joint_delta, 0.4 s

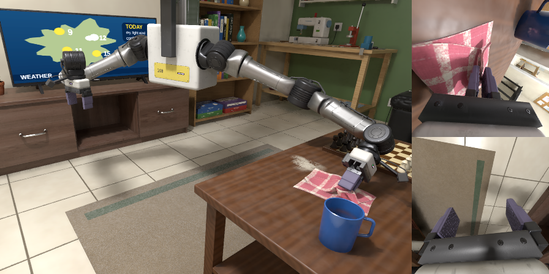R joints 53 41 -50 121 73 -115 67, 438 -200 129, 0 0 -100, 0 -100 0, 94. L joints 152 110 -147 47 121 -72 4, 294 814 35, 66 -27 -70, 65 -26 72, 9. Torso joints 66. Camera 1085 820 437, -79 -49 -37, -54 84 4

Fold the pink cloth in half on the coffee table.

L502503498495500499493491
